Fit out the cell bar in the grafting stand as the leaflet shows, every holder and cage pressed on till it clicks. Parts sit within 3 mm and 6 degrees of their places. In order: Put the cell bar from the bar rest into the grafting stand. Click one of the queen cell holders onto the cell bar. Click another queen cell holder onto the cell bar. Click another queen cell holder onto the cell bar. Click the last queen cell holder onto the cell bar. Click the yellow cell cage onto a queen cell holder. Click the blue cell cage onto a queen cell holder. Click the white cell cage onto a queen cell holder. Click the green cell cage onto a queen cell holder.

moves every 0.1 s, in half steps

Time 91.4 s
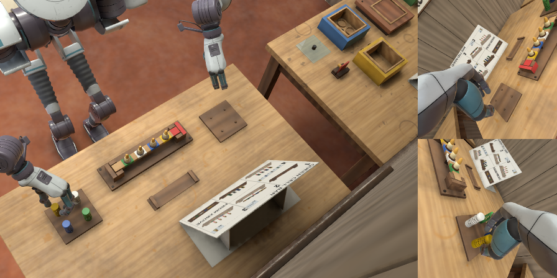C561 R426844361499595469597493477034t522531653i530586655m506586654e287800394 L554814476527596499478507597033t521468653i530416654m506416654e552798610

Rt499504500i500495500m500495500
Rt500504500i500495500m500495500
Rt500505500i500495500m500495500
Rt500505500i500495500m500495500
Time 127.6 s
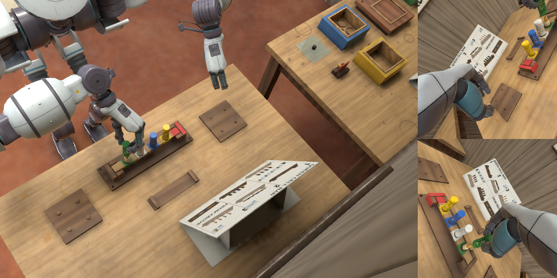C561 R479818407493595470591494458016t521538653i530573654m506575654e363775369 L554815476527596499478507597033t521468653i530416654m506416654e552798610

R500512503
R500506500
hold
R500502500
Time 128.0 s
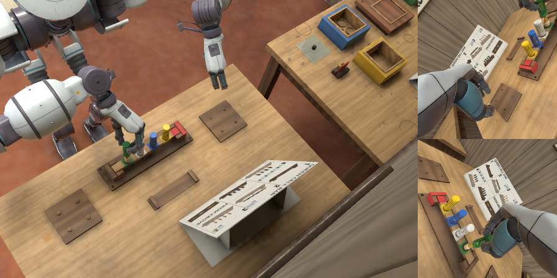C561 R479819407493595470591494459016t521538653i530573654m506575654e364776369 L554814476527596499478507597033t521468653i530416654m506416654e552798610

hold
hold
hold
R499502501503500497500
R497508503504500496500
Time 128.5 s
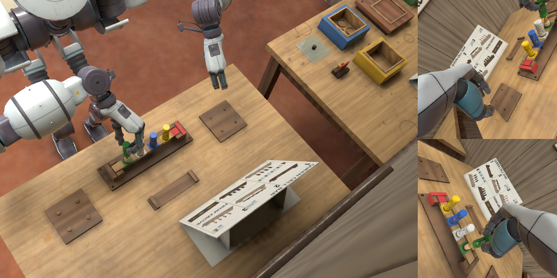C561 R479819407494596471591493459016t521538653i530573654m506575654e363777369 L554814476527596499478507597033t521468653i530416654m506416654e552798610

R496516502
R497522500501500499500e494504500
R499524501e496506499
R501522501
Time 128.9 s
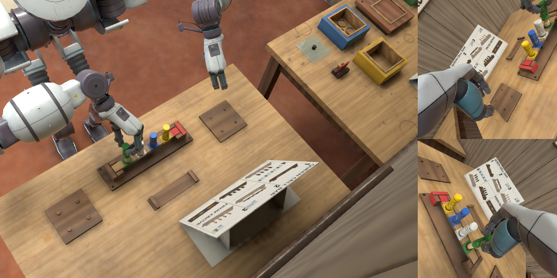C561 R479824408495596472591492458016t521538653i530573654m506575654e361779369 L554815476527596499478507597033t521468653i530416654m506416654e552798610

R500522500
R500520500
R500518500
R500518500
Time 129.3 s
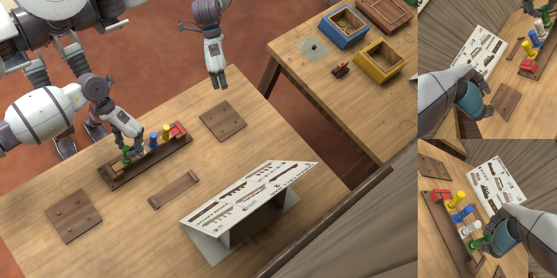C561 R479828408496596472591492458016t521538653i530573654m506575654e362781368 L554814476527596499478507597033t521468653i530416654m506416654e552798610

R500518500
R500516500
R500514500
R500512500
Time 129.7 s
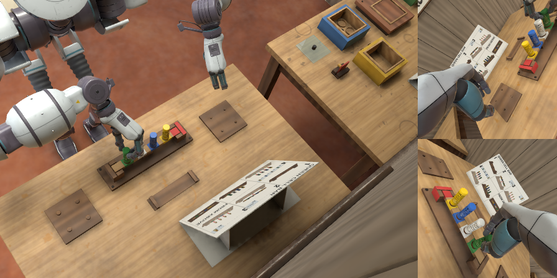C561 R479831408496596472591492458016t521538653i530573654m506575654e362784368 L554814476527596499478507597033t521468653i530416654m506416654e552798610

R500508500
hold
hold
R499502501t501506499i500496499m500497499
R499500501t500499500i500499500m500499500
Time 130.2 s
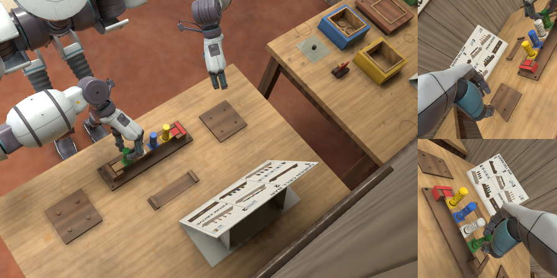C561 R479832408496596472591492458016t521538653i530573654m506575654e362784368 L553814476527596499478507597033t521468653i530416654m506416654e552798610

Ri500501500m500501500
hold
Rt500500499i500501500m500502500
R500498500t500499500i500501500
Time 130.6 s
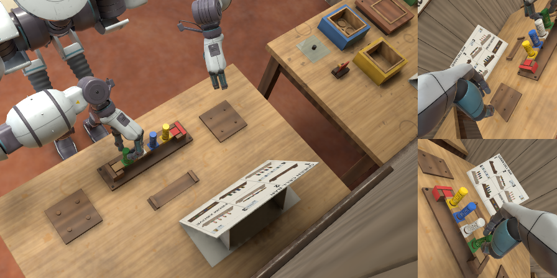C561 R479832408496596472591492458019t521536653i530574654m506577654e362784368 L554814476527596499478507597033t521468653i530416654m506416654e552798610

R500490500t500495500i500506500m500505500
R499478499t500492501i500513500m500510500e497482503
R490460496t501489500i500514500m500512500e485474505
R478448491t501492500i500511500m500509500e472472507
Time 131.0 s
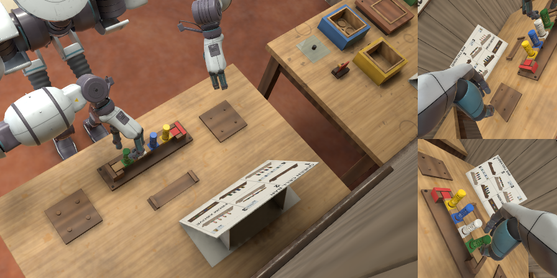C561 R478827407495596472591492458037t521528653i530586654m506587654e360781368 L554815476527596499478507597033t521468653i530416654m506416654e552798610

R455444481t500496500e442480507
R432448470e414486511
R416456464e392494514
R411468461e389506520
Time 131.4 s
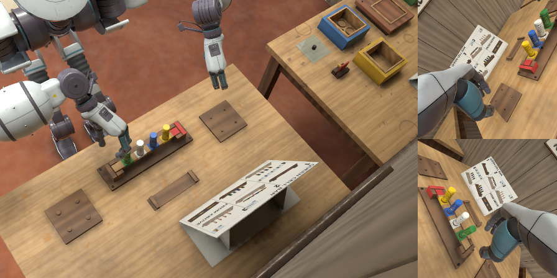C561 R465816402496596472591492459046t521524653i530591654m506591654e343778371 L554815476527596499478507597033t521468653i530416654m506416654e552798610

R416476464e395512523
R426482468e409512525
R450488478e436506520
R471496487
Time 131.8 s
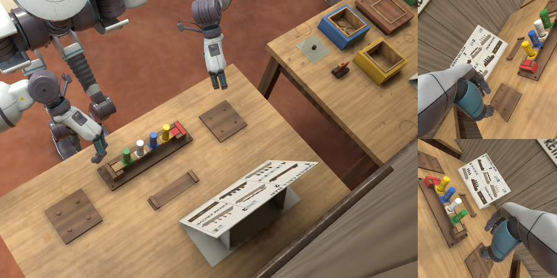C561 R449812395496596472591492459046t521524653i530591654m506591654e323780376 L553814476527596499478507597033t521468653i530416654m506416654e552798610

R488498492
R496500496
R499500499
hold
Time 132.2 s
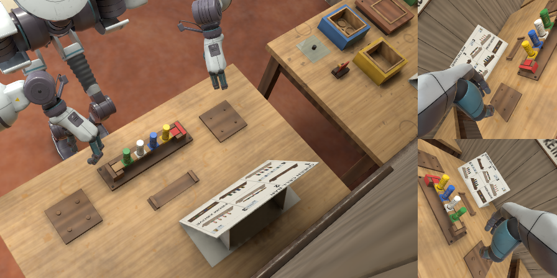C561 R447812394496596472591492459046t521524653i530591654m506591654e320781376 L554815476527596499478507597033t521468653i530416654m506416654e552798610

hold
R500500500
hold
hold
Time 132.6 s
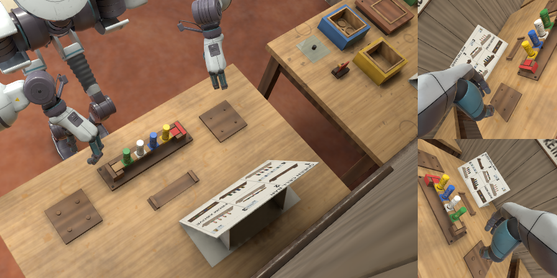C561 R447811394496596472591492458046t521524653i530591654m506591654e320781376 L554814476527596499478507597033t521468653i530416654m506416654e552798610

hold
hold
hold
hold
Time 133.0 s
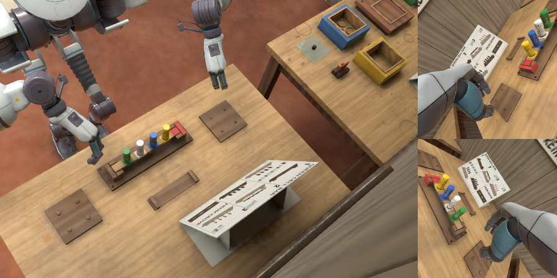C561 R447811394496596472591492458046t521524653i530591654m506591654e320781376 L554814476527596499478507597033t521468653i530416654m506416654e552798610

done
